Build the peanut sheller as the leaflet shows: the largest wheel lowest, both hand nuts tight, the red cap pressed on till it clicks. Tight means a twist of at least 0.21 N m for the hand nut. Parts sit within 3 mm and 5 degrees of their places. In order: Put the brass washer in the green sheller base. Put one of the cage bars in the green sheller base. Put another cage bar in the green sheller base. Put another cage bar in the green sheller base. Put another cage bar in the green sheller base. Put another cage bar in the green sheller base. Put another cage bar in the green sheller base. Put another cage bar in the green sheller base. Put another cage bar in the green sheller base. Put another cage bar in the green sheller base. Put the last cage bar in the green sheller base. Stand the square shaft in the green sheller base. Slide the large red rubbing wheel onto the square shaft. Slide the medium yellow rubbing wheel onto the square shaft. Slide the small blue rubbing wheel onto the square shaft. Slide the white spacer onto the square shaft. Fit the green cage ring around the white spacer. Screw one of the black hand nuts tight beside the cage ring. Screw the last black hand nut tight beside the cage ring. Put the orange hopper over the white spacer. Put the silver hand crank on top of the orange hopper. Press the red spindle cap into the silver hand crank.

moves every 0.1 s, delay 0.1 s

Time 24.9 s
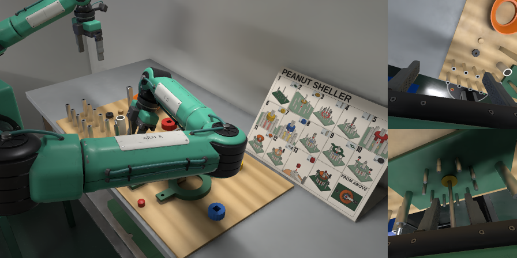C533 R454658474462590479547500412042e514609401 L408622561500600500574500433110e325605544

R504455500
R504455499
R503455499
R503458498e500478503
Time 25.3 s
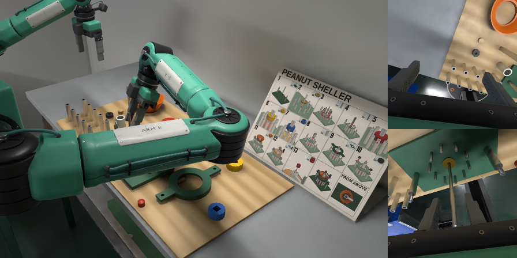C533 R455640475462590480547500412042e515601402 L408622561500600500574500433110e325605544

R505462495
R511471488500499499500
R518480480502498497500
R524489472503497495500
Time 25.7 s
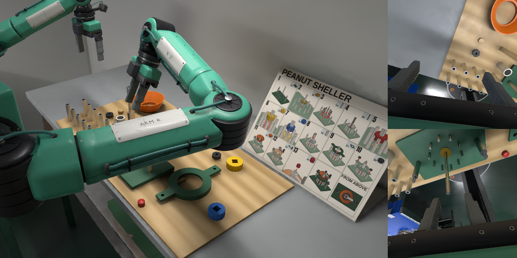C533 R457625474462590479547500412042e516592401 L408622561500600500574500433110e326606544

R528492467503496494500
R528496466503496495500e511486463
R528500466503496495504e510482459
R529505467503496494500
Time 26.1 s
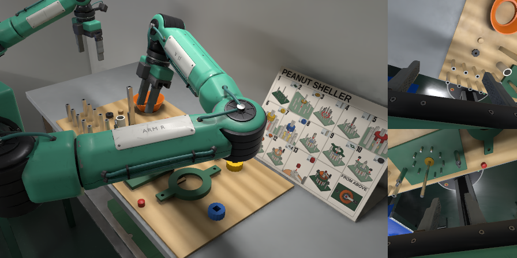C533 R469620461470594482552500415042e521588387 L408621561500600500574500433110e326605544

R530510469504497494505
R531513470504498495500
R531515471503498495504e504506460
R531516471503498495500
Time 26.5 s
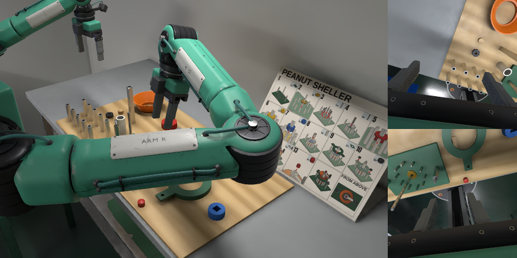C533 R482624448479597487556501417051e524588368 L408622561500600500574500433110e325605544

R530516472503498495504
R530516472504499494500
R530515472504499494504
R530514472503498495500
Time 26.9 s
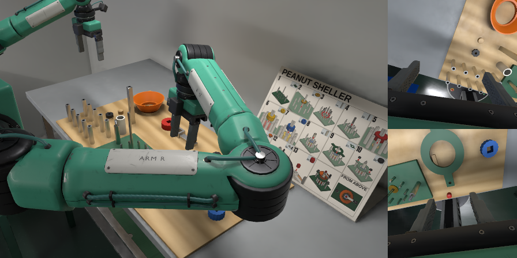C533 R493631437485598490558501419059e524591350 L408621561500600500574500433110e325605544

R531515472503498495505
R531516473504498494500
R531516474504498494500
R527513477503499495500
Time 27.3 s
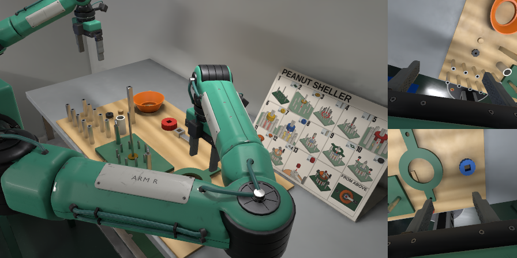C533 R507638425493600495560500420068e520594333 L409621561500600500574500433110e325604544

R520510481502499496500
R512506488
R504502494501500499505
hold
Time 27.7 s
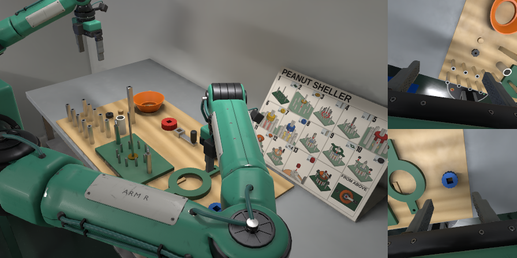C533 R518643416500600500562500421068e517595323 L409621561500600500574500433110e325605544

R499499500500500500497
hold
hold
hold
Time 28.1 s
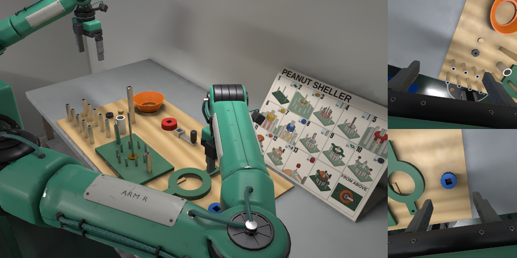C533 R518644415500600500562500421070e517595322 L409621561500600500574500433110e325604544

hold
hold
R497498501
hold
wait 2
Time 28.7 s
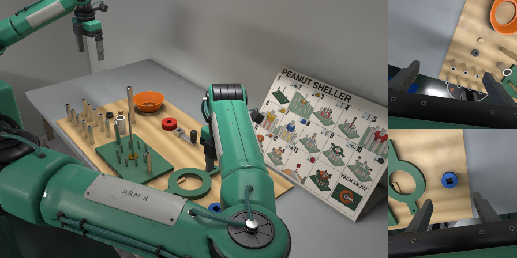C533 R518643416500600500562500421070e517595323 L409621561500600500574500433110e325604544

L500500495499497500497
L501501489497494501491e503498501
Re501498501 L502502483495490502500
L503502479493488502493e504495501
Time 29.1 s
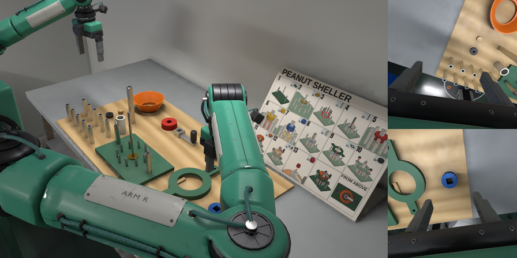C533 R518644416500600500562500421070e517595323 L409622558498600497578499438101e326604544

L504504477492487502500e503493501
R499500499 L504505477492486502494e502492501
L505504477492486502500e503491501
L505504478493486502494e503491501
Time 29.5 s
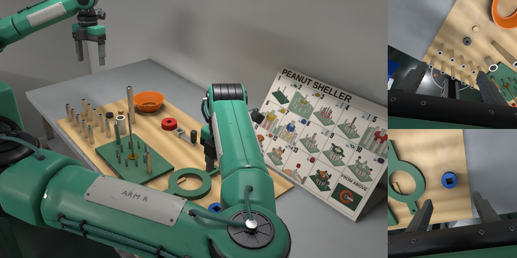C533 R518643416500600500562500421070e517595323 L411624548497599486589496455088e326602544

Re500497502 L505504478493486502500e502491501
L505504478492487502494e500491500
Re502498502 L506503478492487502500e500491500
L506504478492486502493e501492501
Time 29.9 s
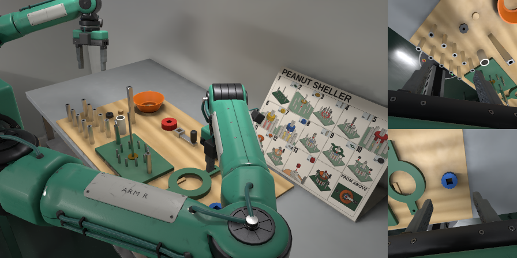C533 R518643416500600500562500421070e517593323 L414626539497597474597496474076e326598545

Re501504502 L506504477492486502500
L506503477493486502494
L505504476493486502500
L505505477493487502497
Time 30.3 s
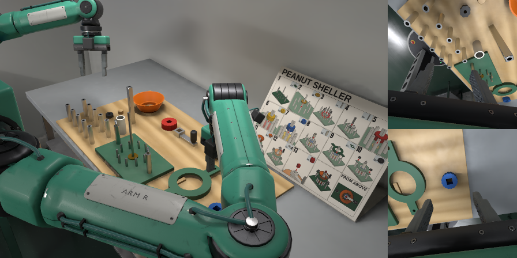C533 R518643416500600500562500421070e517594323 L417628529500593464600498495063e325595545

L505502482494490501500
L503502488495493501500
L501501494497496501500
hold
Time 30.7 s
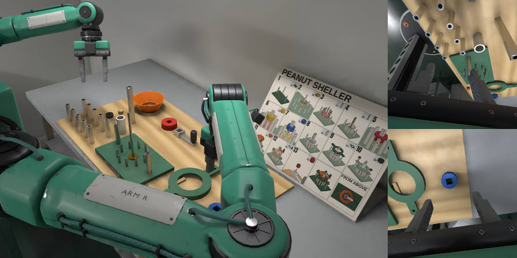C533 R518643416500600500562500421070e517594323 L419630523503590456600501509060e325598545

L499499499
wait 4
L498499499
hold
hold
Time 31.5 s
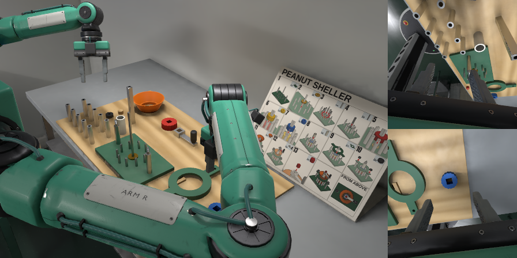C533 R518643416500600500562500421070e517594323 L419630522503590456600501510060e325598545

hold
L500502497500497499503
L502506494500493499493
L504510491500489500500
L505512489500486500486
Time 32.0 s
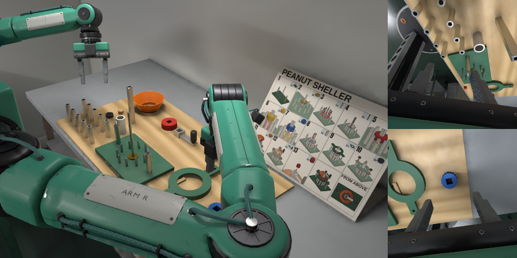C533 R518643416500600500562500421070e517594323 L419631521506590456599500515062e324598544

L506513488500485500500
L507513488500485500495
L508513487500485500500
L508513487500485499496
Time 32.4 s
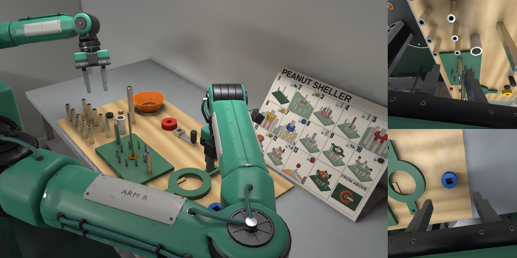C533 R518643416500600500562500421070e517594323 L423637516515590459594501535043e322601544

L507514488500485499500
L506516489500485500496
L506520490500488500500
L506523491500492500500
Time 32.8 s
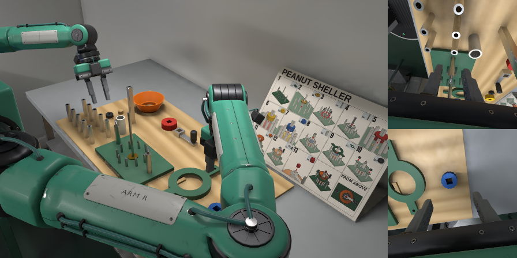C533 R518643416500600500562500421070e517594323 L426643511524590463583501555035e321603544

L504523492500496500500
L502519493
L501512496
L500506498
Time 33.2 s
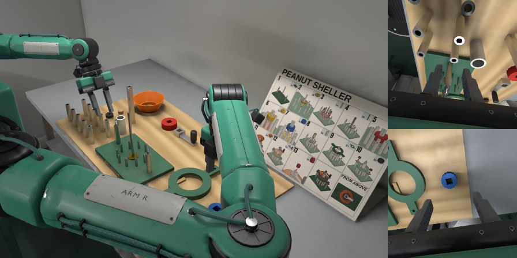C533 R518643416500600500562500421070e517594323 L428653508526590465579501562035e322608543

L499503499
L499502499
L498502500
L498502500
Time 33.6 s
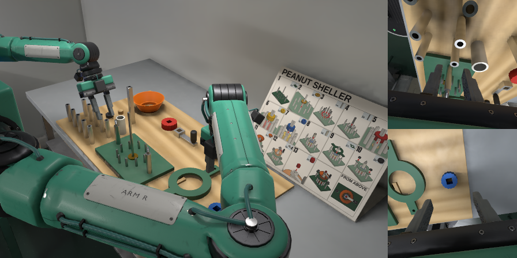C533 R518643416500600500562500421070e517594323 L429655508526590465579501561035e322609543

L498501500
L499500500
hold
hold
L499501500500500499496
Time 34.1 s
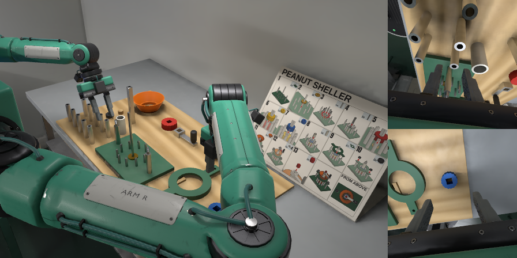C533 R518643416500600500562500421070e517594323 L428656508526590465579501561035e322609543

L500504501
L500505501
L500504500
L499504499
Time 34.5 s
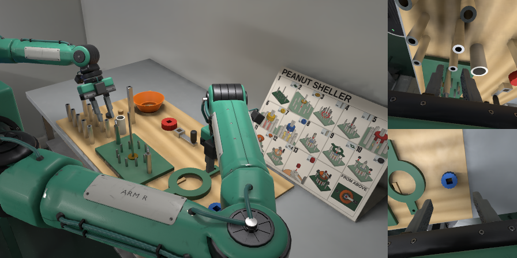C533 R518643416500600500562500421070e517594323 L429658508527590465579500561031e322610543

L499505499
L499505500500499500503
L499505500
L499505499500500500496
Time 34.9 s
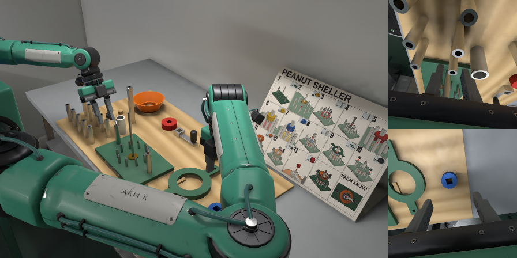C533 R518643416500600500562500421070e517594323 L429660508527590465579500562034e322611543

L499505499
L499505500
L498504500
L498502500
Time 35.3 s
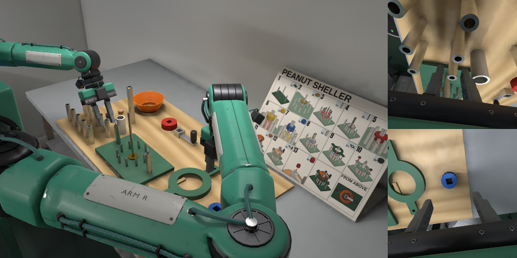C533 R518643416500600500562500421070e517594323 L429662508527590465579500562030e322612543

hold
L499499500500500500496
hold
L499499499501500500496
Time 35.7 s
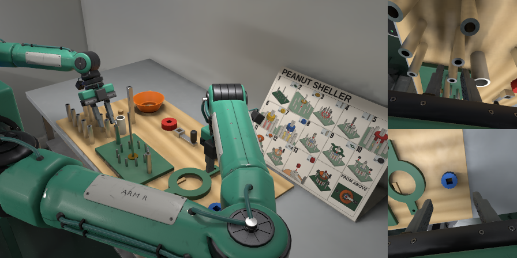C533 R518643416500600500562500421070e517594323 L429663508527590465579500562030e322612543

hold
L499499499500500500496
hold
L499500500500500500496
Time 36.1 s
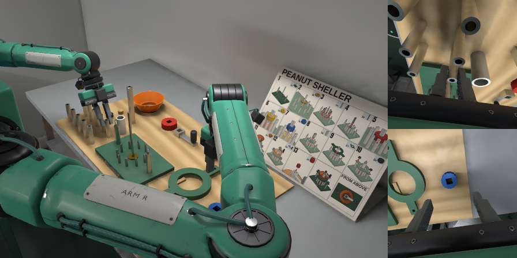C533 R518643416500600500562500421070e517594323 L429663508527590466579500562018e322612543

hold
L499500500500500500496
hold
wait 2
L499492499
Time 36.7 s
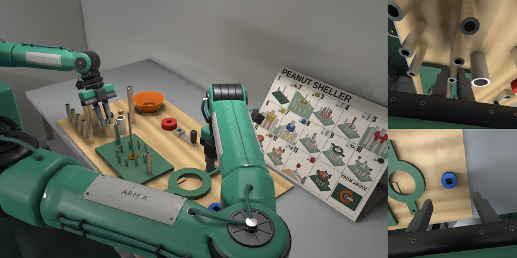C533 R518643416500600500562500421070e517594323 L429663508527590465579500562015e322612543

L499483499e501490502
L499472501
L499466502
L499462501
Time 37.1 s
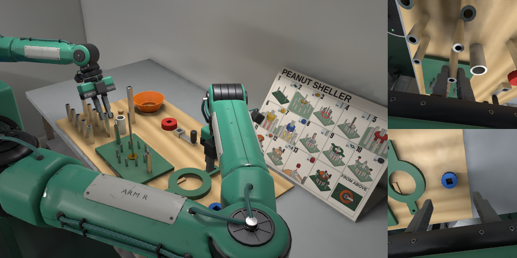C533 R518643416500600500562500421070e517594323 L429655508527590466579500562015e322609543

L499462500
L501464499
L504466497
L510474491
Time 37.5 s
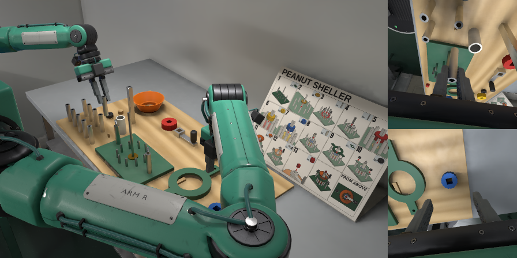C533 R518643416500600500562500421070e517594323 L429639509527590466579500562015e323603544

L516483485
L522490480e529494501
L526495477
L529498476500500499500
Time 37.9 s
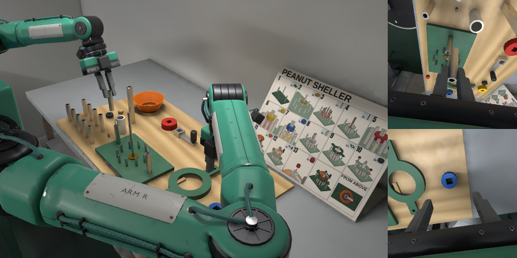C533 R518643416500600500562500421070e517593323 L437633502527590465579501562015e332599545

L529499477
L529499478
L528499478e535497495
L528500477
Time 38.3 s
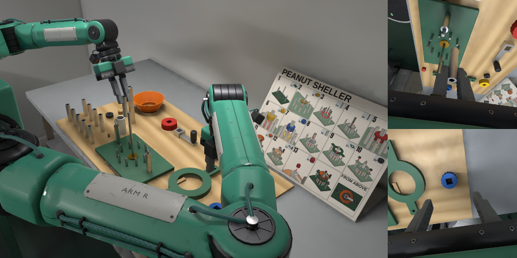C533 R518644416500600500562500421070e517593323 L449633493527590465579500562015e347599543

L527501478
L524505481
L520511484
L511520490
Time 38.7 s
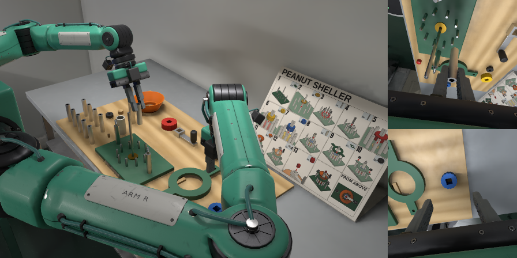C533 R518643416500600500562500421070e517594323 L462635483527590465579500562015e361599540

L504526495
L500524499
L499518501e500507499
L499512501
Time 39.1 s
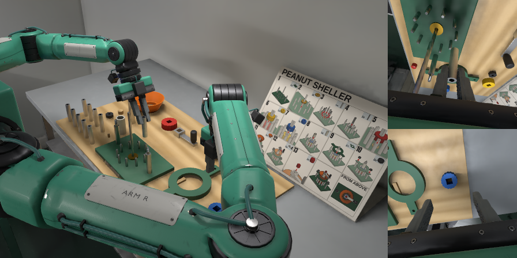C533 R518643416500600500562500421070e517594323 L464645481527590465579500562015e365604539

L499506500
L499504500
L499503500
L498504500
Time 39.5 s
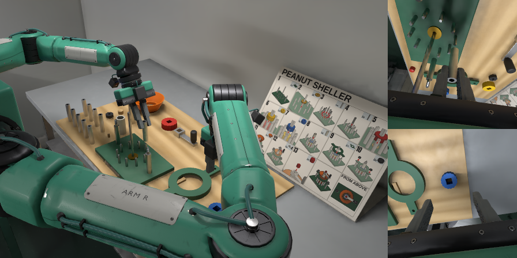C533 R518644416500600500562500421070e517594323 L465648481527590465579500562015e365605538

L498504500
L498503500
L498503500
hold
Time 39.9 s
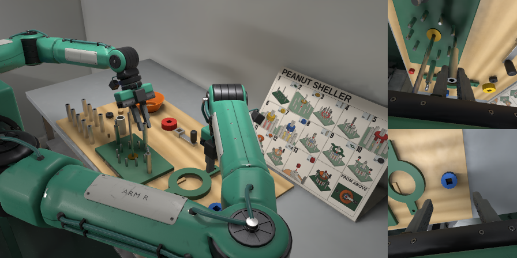C533 R518644416500600500562500421070e517594323 L465650481527590465579500562015e364606538

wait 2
L499499500
L499500500
L499501500
L499501500
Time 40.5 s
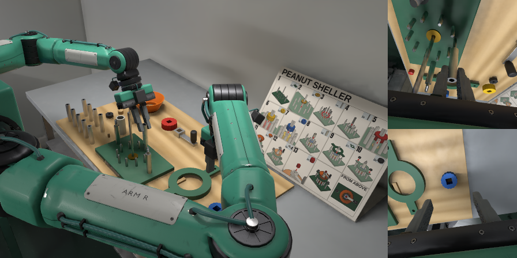C533 R518644416500600500562500421070e517594323 L464651482527590465579500562015e364607538

L499501500
L498501500
L498501500
L498501500
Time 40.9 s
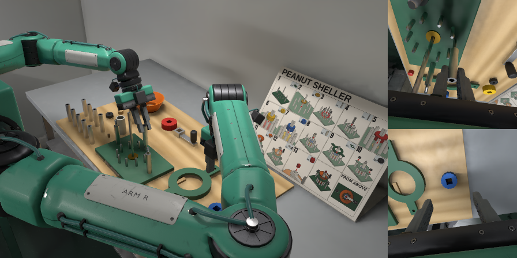C533 R518644416500600500562500421070e517594323 L464651482527590465579500562015e364607538

L499502500
L499502500
L499502500
L499503499
